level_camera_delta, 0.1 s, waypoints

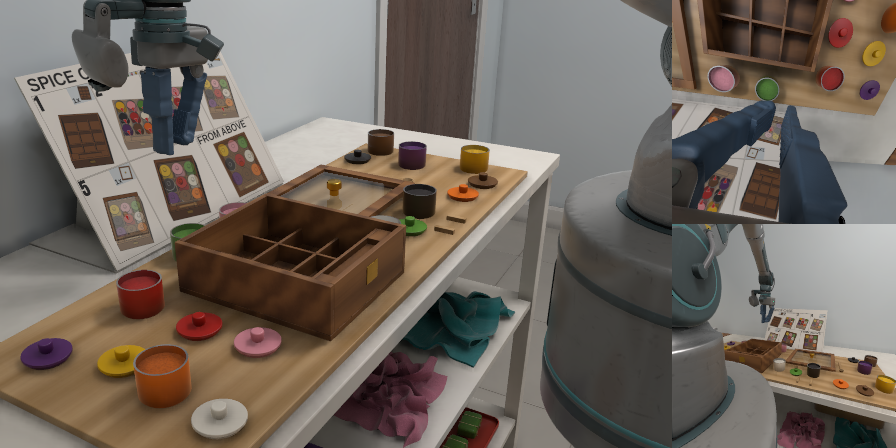R -225 278 888, -4 100 -6, -62 -7 -78, 13. Base. Camera 1270, 0 41 91, 100 0 0

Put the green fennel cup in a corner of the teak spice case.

R501521500 B500499500
